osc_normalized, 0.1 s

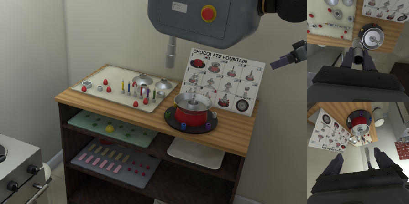R 376 -182 424, 7 76 -64, -100 9 0, 94. L 348 311 446, 9 2 -100, 18 -98 0, 29. Base. Camera -896 -429 861, 73 48 -49, 58 -81 7

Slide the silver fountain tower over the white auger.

[0.000, 0.000, 0.000, 0.000, 0.000, 0.000, -1.00, 0.020, -0.103, 0.054, 0.001, 0.001, -0.056, 0.97, 0.000, 0.000, 0.000]
